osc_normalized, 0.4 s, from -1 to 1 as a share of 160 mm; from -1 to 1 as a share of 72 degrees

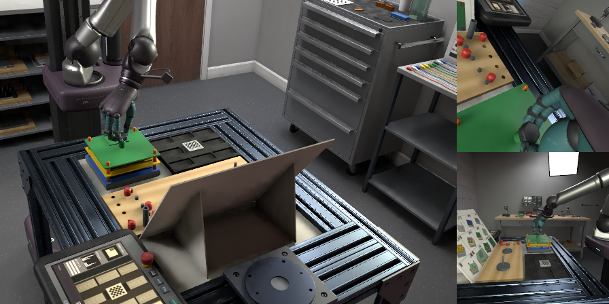R 520 -43 958, 0 0 -100, 49 -87 0, 20, tips 13 27 123, 24 61 125, 6 62 125, -10 43 55, -22 42 51. Base. Camera 1597 -444 1643, -69 49 -53, 53 84 9

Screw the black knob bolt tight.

[-0.003, 0.006, -0.003, 0.000, -0.005, -0.089, 0.90, 0.000, 0.000, 0.000, 0.000, 0.000, 0.000, 0.000, 0.000, 0.000, 0.000, 0.000, 0.000, 0.000, 0.000, 0.000, 0.000, 0.000, 0.000]
